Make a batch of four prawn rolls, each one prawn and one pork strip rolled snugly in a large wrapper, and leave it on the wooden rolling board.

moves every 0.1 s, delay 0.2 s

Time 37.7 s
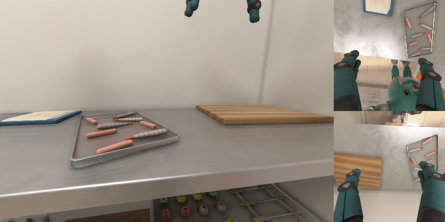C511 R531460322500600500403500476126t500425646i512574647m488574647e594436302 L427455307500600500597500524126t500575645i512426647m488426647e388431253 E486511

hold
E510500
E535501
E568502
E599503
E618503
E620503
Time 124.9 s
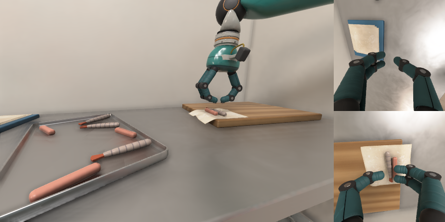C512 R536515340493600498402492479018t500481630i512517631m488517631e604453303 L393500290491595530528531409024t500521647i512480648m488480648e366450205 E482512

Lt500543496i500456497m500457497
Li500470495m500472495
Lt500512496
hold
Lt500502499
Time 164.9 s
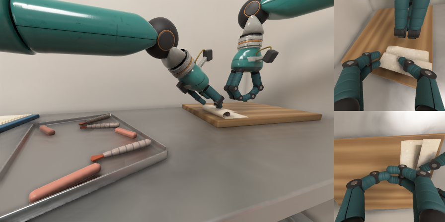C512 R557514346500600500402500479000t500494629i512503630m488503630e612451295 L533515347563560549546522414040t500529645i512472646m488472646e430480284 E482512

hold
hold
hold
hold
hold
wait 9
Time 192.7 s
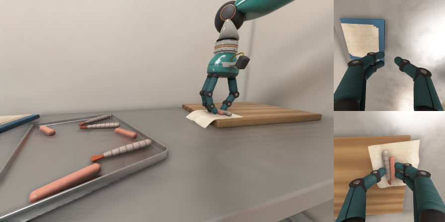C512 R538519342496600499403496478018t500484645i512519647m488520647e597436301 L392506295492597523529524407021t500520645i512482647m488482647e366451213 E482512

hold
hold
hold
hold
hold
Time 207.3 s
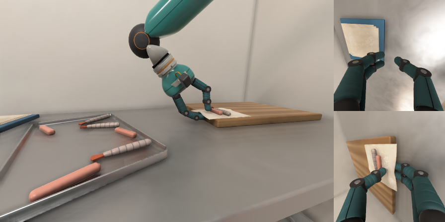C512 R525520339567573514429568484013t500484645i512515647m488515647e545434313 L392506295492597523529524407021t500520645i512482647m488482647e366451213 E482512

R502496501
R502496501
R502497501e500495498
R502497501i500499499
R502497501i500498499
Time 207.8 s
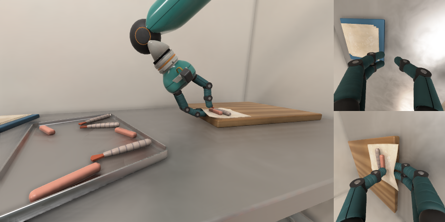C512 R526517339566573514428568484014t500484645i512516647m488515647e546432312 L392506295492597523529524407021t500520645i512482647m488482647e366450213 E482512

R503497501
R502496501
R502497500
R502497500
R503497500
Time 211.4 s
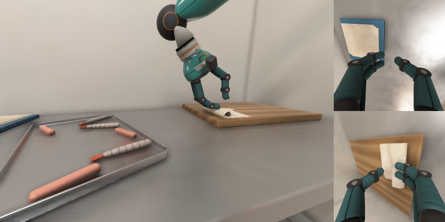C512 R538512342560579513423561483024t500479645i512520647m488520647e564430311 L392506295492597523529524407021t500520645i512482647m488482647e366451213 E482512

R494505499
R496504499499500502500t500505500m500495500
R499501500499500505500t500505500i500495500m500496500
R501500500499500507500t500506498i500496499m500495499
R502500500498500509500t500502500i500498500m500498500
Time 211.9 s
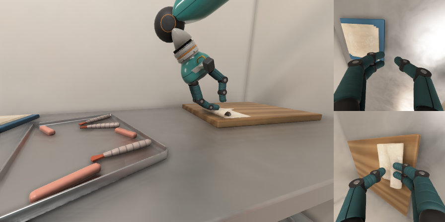C512 R536514342558580512422560483013t500484645i512515646m488514647e564431311 L392506295492597523529524407021t500520645i512482647m488482647e366451213 E482512

R502500500497500510500t500506498i500496499m500495499
R501501501498500510500t500498501i500501501m500501501
R501501501498500510500t500499501i500500501
R502500500498500510500
R502500500498500510500m500501500
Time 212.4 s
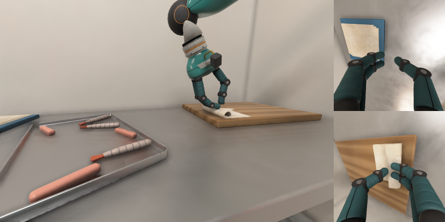C512 R536514342543590509412544481005t500489645i512511646m488511646e575432309 L392506295492597523529524407021t500520645i512482647m488482647e366451213 E482512

R502501500498500510500
R502501501497500510500
R502501501497500510500e516502494
R502501500498500508500
R501500500499500505500
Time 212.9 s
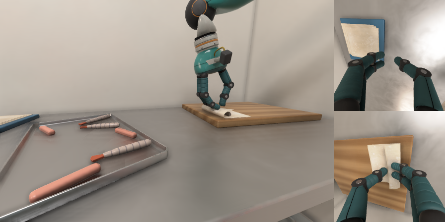C512 R537515342525597505406526479008t500487646i512512647m488512647e586433306 L392506295492597523529524407021t500520645i512482647m488482647e366451213 E482512

hold
R500501500500500501500
hold
hold
R501500499500500501500t500505500i500495500m500496500
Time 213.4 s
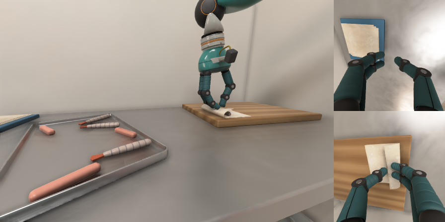C512 R537515342519598504404519479007t500487646i512512647m488512647e588434305 L392506295492597523529524407021t500520645i512482647m488482647e366451213 E482512

Rm500495500
R502500499499500502500t500505500i500494500m500495500
R502500500499500503500t500505500i500494500m500495500
R503501501t500505500i500494500m500495500
R502501501500500502500t500505500i500494500m500495500
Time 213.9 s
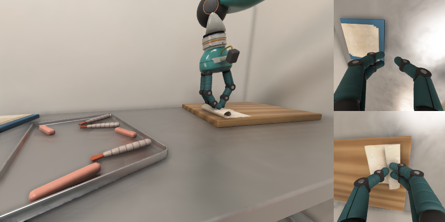C512 R538515342516599503404516479000t500492646i512507647m488508647e591434304 L392506295492597523529524407021t500520645i512482647m488482647e366451213 E482512

R501500500t500505500m500494500
Rt500511495i500491496m500491496
Rt500522487i500483491m500483491
Rt500529480i500477486m500477486
Rt500527482
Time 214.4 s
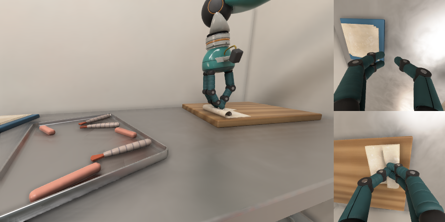C512 R538515342513599503403514479000t500496647i512502647m488504648e592435304 L392506295492597523529524407021t500520645i512482647m488482647e366451213 E482512

Ri500481488m500479488
Rt500523485
Ri500485491m500482490
Rt500520486
hold
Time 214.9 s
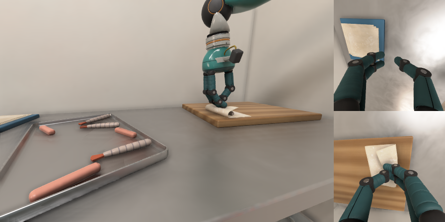C512 R538515342514599503403514479000t500503643i512495644m488499645e592435304 L392506295492597523529524407021t500520645i512482647m488482647e366451213 E482512

hold
R500500500500500501500
R501500500499500504500
R501500500498500508500
R501500501498500510500
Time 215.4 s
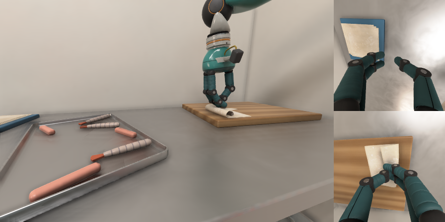C512 R538515342511599502403511479000t500503643i512495644m488499645e593435303 L392506295492597523529524407021t500520645i512482647m488482647e366451213 E482512

R502500501498500510500
R502500501498500510500
R502500500497500510500
R502500500497500510500
R502500501498500509500
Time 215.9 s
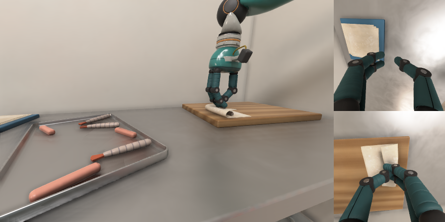C512 R539515342494600498403494479000t500503643i512494644m488499645e600438300 L392506295492597523529524407021t500520645i512482647m488482647e366451213 E482512

R501500501499500506500
hold
hold
hold
Rt500518487i500487492m500484491
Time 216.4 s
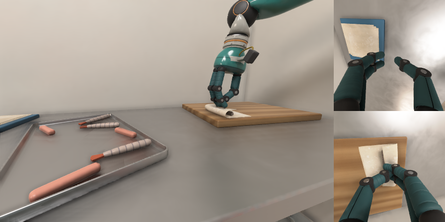C512 R539515342483598496404482479000t500503643i512494644m488499645e605441298 L392506295492597523529524407021t500520645i512482647m488482647e366451213 E482512

Rt500508494i500497497m500493495
Rt500493501i500510502m500506500
Rt500485503i500516503m500512502
hold
Rm500509502
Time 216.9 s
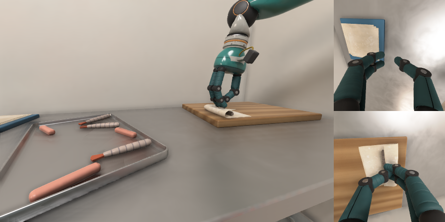C512 R539515342483598496404482479000t500501642i512498643m488502645e605441298 L392506295492597523529524407021t500520645i512482647m488482647e366451213 E482512

hold
hold
hold
hold
hold
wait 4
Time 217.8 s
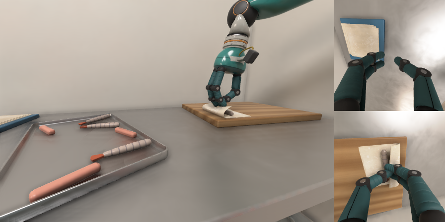C512 R539515342483598496404482479000t500499641i512498642m488509646e605441298 L392506295492597523529524407021t500520645i512482647m488482647e366451213 E482512

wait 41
R499497499500500499500t500484504i500518505m500505500
R498494499501500497500t500478504i500523505m500513500
R497492499501500496500t500473504i500530505m500517500
R497492499501500496500t500478503i500524504
R497492500501500496500i500513501e492492502
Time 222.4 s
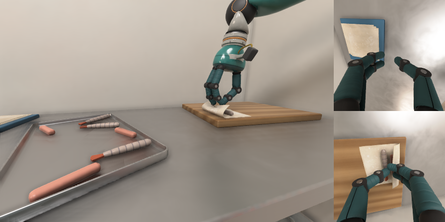C512 R538513342486599497403486479019t500482645i512515646m488520646e604440298 L392506295492597523529524407021t500520645i512482647m488482647e366451213 E482512

R496493500501500496500m500503500
R497492500501500495500
R498492500501500494500
R498492500501500495500
R497493499501500495500
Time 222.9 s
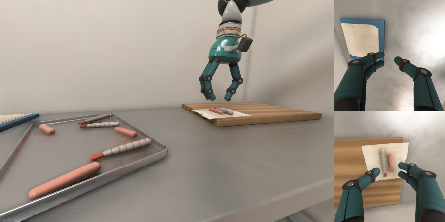C512 R537509342494600498402494479040t500471645i512528647m488528646e600436299 L392505295492597523529524407021t500520645i512482647m488482647e366451213 E482512

R498496500
hold
R500500500
hold
hold
hold
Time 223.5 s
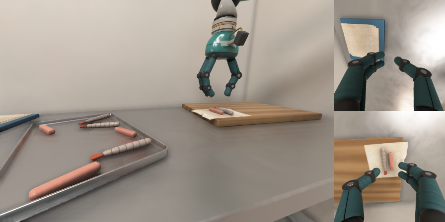C512 R536506342500600500402500479040t500471645i512528647m488528646e597434300 L392505295492597523529524407021t500520645i512482647m488482647e366451213 E482512

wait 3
R501505500
R502510499500500501500
R502513499499500502500
R502513500
R501512500500500502500
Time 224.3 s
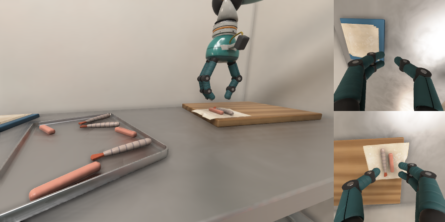C512 R537509341499600499402499479040t500471645i512528647m488528646e598435300 L392505295492597523529524407021t500520645i512482647m488482647e366451213 E482512

R501512499
R501509499
R501506499
R501505500
R501504500
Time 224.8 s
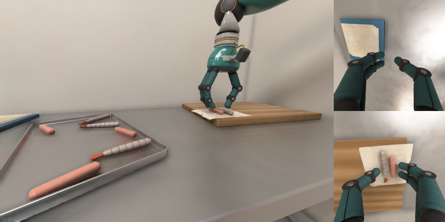C512 R537515341497600499402496479040t500471645i512528647m488528646e599438301 L392505295492597523529524407021t500520645i512482647m488482647e366451213 E482512

R500504500
R499504500
R499504500
R500503500
hold
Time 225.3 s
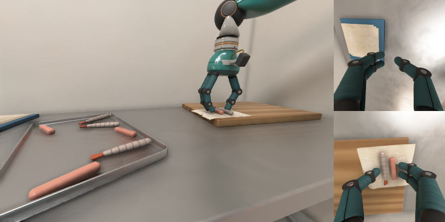C512 R537518341497600499402497479040t500471645i512528647m488528646e599439301 L392505295492597523529524407021t500520645i512482647m488482647e366451213 E482512

R500501500
hold
hold
R501502501499500502500
R502502501499500504500e505500497
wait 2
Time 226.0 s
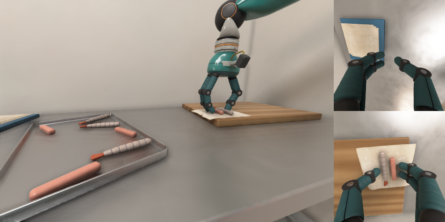C512 R538518341494600498402494479039t500471645i512528647m488528646e600439301 L392505295492597523529524407021t500520645i512482647m488482647e366450213 E482512

hold
hold
R502503501500500501500t500503501i500496500m500496500
R504503501499500502500t500504501i500495500m500495500
Rt500504501
Rt500502500
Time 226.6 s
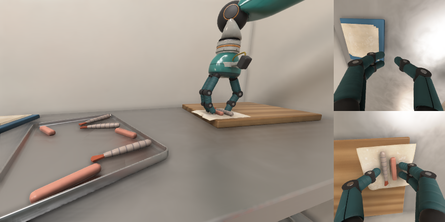C512 R538519341493600498402493479036t500473645i512526647m488527646e601440300 L392506295492597523529524407021t500520645i512482647m488482647e366451213 E482512

Rt500502500i500497500m500498500
Rt500501500i500499500m500499500
hold
Ri500501500
hold
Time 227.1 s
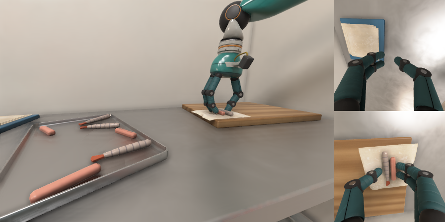C512 R539518342493600498403493479030t500475645i512522647m488523646e601440300 L392506295492597523529524407021t500520645i512482647m488482647e366451213 E482512

Rt500504500i500496500m500496500
R500503500
hold
R500503500t500500501i500499500m500499500
Rt500503499i500498499m500498499
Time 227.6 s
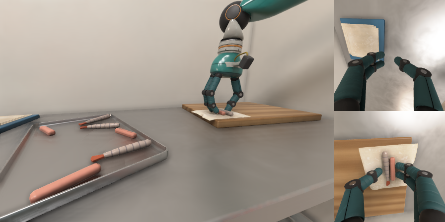C512 R539518342493600498403493479026t500476645i512520647m488520646e601440300 L392506295492597523529524407021t500520645i512482647m488482647e366451213 E482512

hold
hold
Rm500499500
Rt500502500i500499500
hold
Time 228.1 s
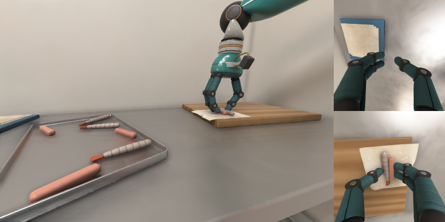C512 R540519342493600498403493479023t500478645i512518646m488518646e601440300 L392506295492597523529524407021t500520645i512482647m488482647e366451213 E482512

hold
R499502500
R499501500i500501500m500501500
R499500500t500500501i500503501m500503501
R499499500t500499501i500505501m500505501
R499496500
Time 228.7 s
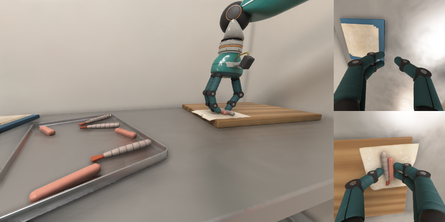C512 R539519342493600498403492479023t500478645i512517646m488518646e601440300 L392506295492597523529524407021t500520645i512482647m488482647e366451213 E482512

R499493500t500499500i500503500
R500492500
R500493500
R500495500
hold
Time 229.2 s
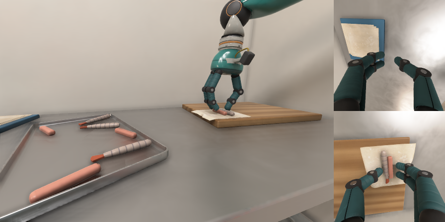C512 R539516341492600497403492479028t500477646i512522647m488522647e602439299 L392506295492597523529524407021t500520645i512482647m488482647e366451213 E482512

hold
hold
R497500500501500497500t500494500i500507500m500507500
R493499499502500493500
R487498497503500489500
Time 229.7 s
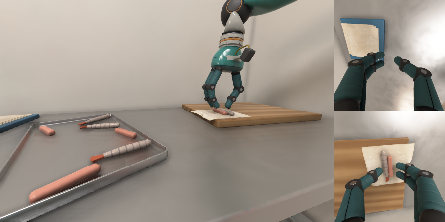C512 R539515342494600498402494479031t500475645i512523647m488523647e601439300 L392506295492597523529524407021t500520645i512482647m488482647e366451213 E482512

R484498497503500486500
R484499497503500485500t500499500e463486514
R485499497504500484500
R485500496504500484500
R486503496503500485500
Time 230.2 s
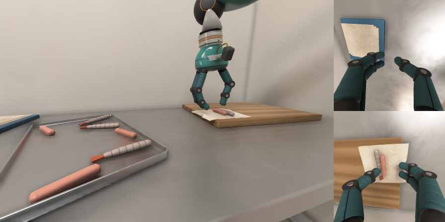C512 R532514340520598504404520479041t500470645i512529647m488529647e584433307 L392506295492597523529524407021t500520645i512482647m488482647e366451213 E482512

R488504497503500485500
R490505498503500485500
R491507498503500485500
R493510498503499486500
R497510499502499490500e473503503
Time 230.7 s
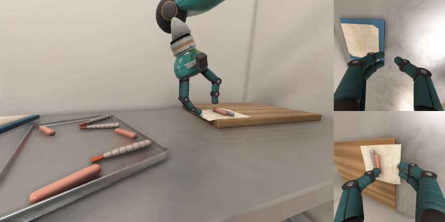C512 R526516339544589509413545481042t500470645i512529647m488529647e566432311 L392506295492597523529524407021t500520645i512482647m488482647e366451213 E482512

R499508500501500495500
R500504500501500498500
hold
R500500500500500500500
hold
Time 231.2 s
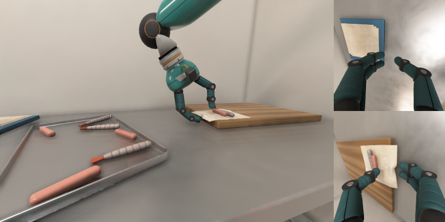C512 R525520338556582512420557482042t500470645i512529647m488529647e554434313 L392507295492597523529524407021t500520645i512482647m488482647e366451213 E482512

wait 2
R501501500
R502502501
R504502501
R504501501
R503500501
R503500501
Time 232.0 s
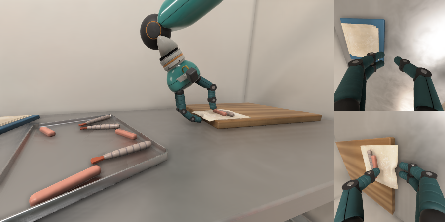C512 R526520339556582512420557482042t500470645i512529647m488529647e555434313 L392506295492597523529524407021t500520645i512482647m488482647e366451213 E482512

R504500501
R504500501
R504500501
R503500501
hold
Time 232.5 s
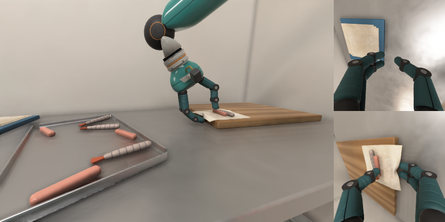C512 R528520339556582512420557482042t500470645i512529647m488529647e557434313 L392506295492597523529524407021t500520645i512482647m488482647e366451213 E482512

hold
R500500500
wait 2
R500499500
R501498501
R501497501
R500497500
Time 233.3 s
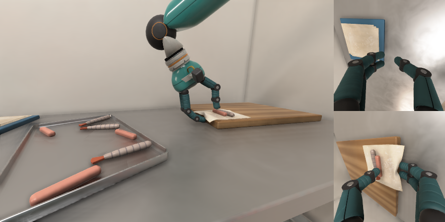C512 R529520340556582512420557482042t500470645i512529647m488529647e557434313 L392506295492597523529524407021t500520645i512482647m488482647e366451213 E482512

R500497500
R501496500
R501496500
R501496499
R501496500
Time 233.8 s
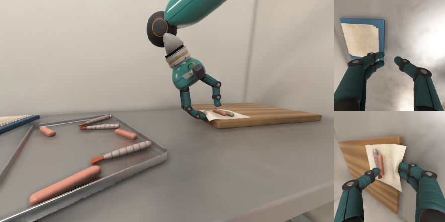C512 R529518340556582512420557482042t500470645i512529647m488529647e558433313 L392506295492597523529524407021t500520645i512482647m488482647e366451213 E482512

R501496501
R501496501
R502497501
R502498500
R502498500
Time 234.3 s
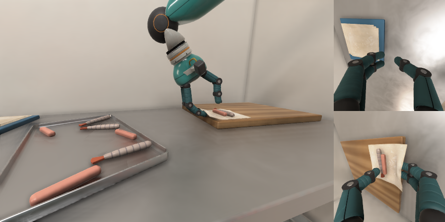C512 R530516340556582512420557482042t500470645i512530647m488529647e560432312 L392506295492597523529524407021t500520645i512482647m488482647e366451213 E482512

R503498500
R504499501i500499500
R504499501
R503499501
R503499501
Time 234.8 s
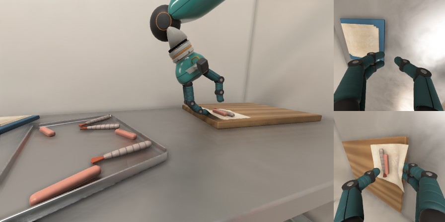C512 R532515340556582512420557482042t500470645i512529647m488530647e561432312 L392506295492597523529524407021t500520645i512482647m488482647e366451213 E482512

R503500501
R503500500
hold
R501499500
hold
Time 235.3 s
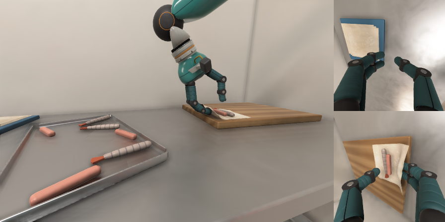C512 R533515340556582512420557482042t500470645i512529647m488530647e563432311 L392506295492597523529524407021t500520645i512482647m488482647e366451213 E482512

hold
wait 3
R500501500
R501501500
R502501500
R502502501
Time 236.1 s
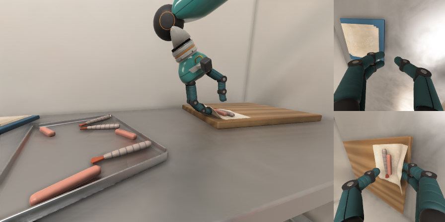C512 R533515340556582512420557482042t500470645i512529647m488530647e563432311 L392506295492597523529524407021t500520645i512482647m488482647e366451213 E482512

R503501501
R503500501
R503500501
R503501501
R503501501
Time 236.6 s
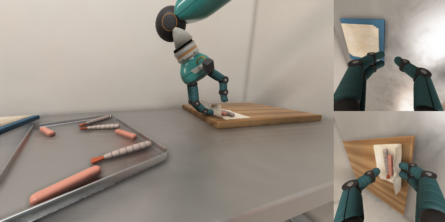C512 R535515341556582512420557482042t500470645i512529647m488530647e564432311 L392506295492597523529524407021t500520645i512482647m488482647e366451213 E482512

hold
R501500500
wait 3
R500500501
R501500502
R501500503
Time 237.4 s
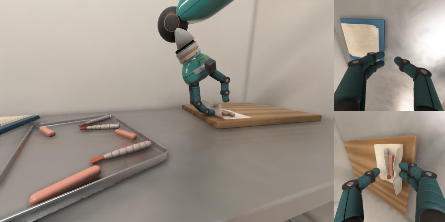C512 R536515341556582512420557482042t500470645i512529647m488530647e565432311 L392506295492597523529524407021t500520645i512482647m488482647e366451213 E482512

R501499503
R501499503
R501499503
R501500502
R501500502
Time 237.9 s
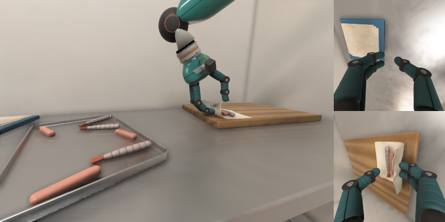C512 R536515343556582512420557482042t500470645i512529647m488530647e565432311 L392506295492597523529524407021t500520645i512482647m488482647e366451213 E482512

R501500502
R501500502
R501499502e498498498
R502499502
R502499502
